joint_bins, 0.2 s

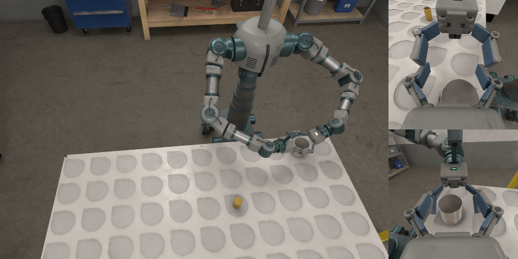R joints 65 19 -79 75 -33 45 -91, 501 134 136, -18 97 -16, 98 18 0, 96. L joints 55 55 -68 99 127 -41 108, 506 119 97, 16 -89 -42, -98 -18 0, 96. Torso joints 305. Base. Camera 1067 -528 1167, -57 10 -82, 16 99 1

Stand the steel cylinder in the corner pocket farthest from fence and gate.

124 118 125 129 123 116 129 255 114 142 137 131 139 122 111 255 128 128 128 128
